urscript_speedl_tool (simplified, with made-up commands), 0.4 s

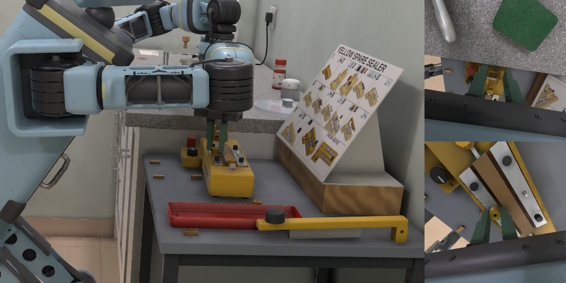R 47 450 1674, 0 100 0, 96 0 -28, 19. L 43 350 1909, 0 100 -1, 100 0 9, 29. Base. Camera 536, 2 25 97, 100 -9 0

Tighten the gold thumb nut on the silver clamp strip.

right: speedl(in_tool([0.000, 0.000, 0.000, 0.00, 0.00, 2.18]), a=5)
right: rq_move(222)
left: speedl(in_tool([0.000, 0.000, 0.000, 0.00, 0.00, 0.00]), a=5)
left: rq_move(187)
set_base([0.000, 0.000, 0.000])
